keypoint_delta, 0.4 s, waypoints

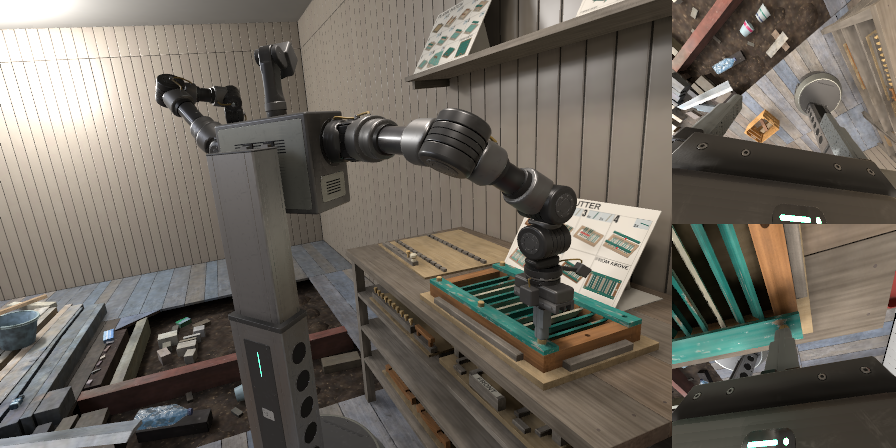R 395 464 735, 0 100 0, 30 0 -95, 0. L -424 94 1676, 0 100 0, 83 0 -55, 110. Base. Camera 560, -3 24 97, 99 11 0

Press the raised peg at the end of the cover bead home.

R501493500499500501499500501 L503499498500500501500499501 B500500500
